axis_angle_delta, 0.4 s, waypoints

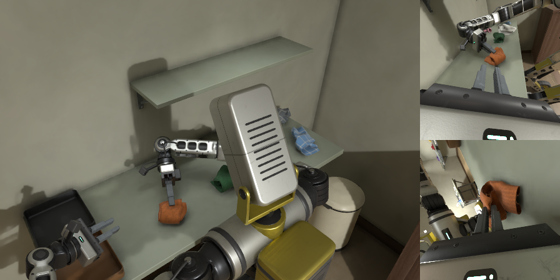R 392 50 47, -76 40 -50, 44 -24 -86, 7. L 353 275 141, 20 -94 -28, -91 -8 -40, 17. Base. Camera -303 468 917, 61 -52 -60, -65 -76 0

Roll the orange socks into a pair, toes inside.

right position: 1.2 -0.3 -0.7; rotation: -0.35 -0.94 0.03 2.5; gripper: 0.8
left position: 0.0 0.0 0.0; rotation: -0.65 0.48 0.59 0.7
base: 0.0 0.0 0.0
